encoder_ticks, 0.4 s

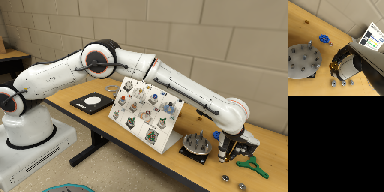R joints 72 57 57 23 49 -77, 408 -724 62, 0 0 -100, 87 -50 0, 26, tips 22 41 177, 33 90 178, 9 86 178, -14 58 84, -30 58 76. Torso joints 507. Base. Camera -213 -624 565, 81 39 -43, 46 -89 5
2865,2696,2700,2315,2608,1171,26,22,41,177,33,90,178,9,86,178,-14,58,84,-30,58,76,507,0,0,2048

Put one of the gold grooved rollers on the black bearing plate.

2857,2517,2869,2292,2584,1253,10,22,50,175,33,86,177,8,82,176,-15,59,79,-30,59,72,507,0,0,2048
